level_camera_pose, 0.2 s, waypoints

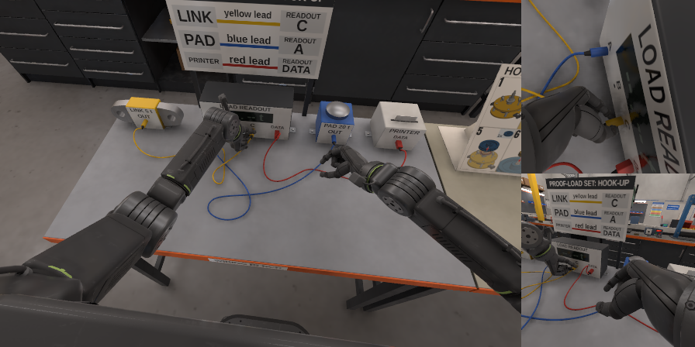R 155 499 358, -60 77 21, 12 -17 98, 11, tips 12 22 105, 13 56 106, 6 36 62, -8 34 55, -18 33 50. L -32 596 560, 71 45 53, 57 -82 -7, 3, tips 11 -28 104, 15 -49 106, 5 -38 52, -8 -36 47, -18 -35 43. Base. Head 7 56. Camera 1486, 0 83 56, 100 0 0
R539625339440577521512483598011t500500500i500500500m500500500r500500500l500500500 L492649390571545553557418493003t500500500i500500500m500500500r500500500l500500500 B500500500 E500500

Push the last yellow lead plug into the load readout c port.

R539625339440577521512482598011 L492649390571546553557418494000t503487496i501516494
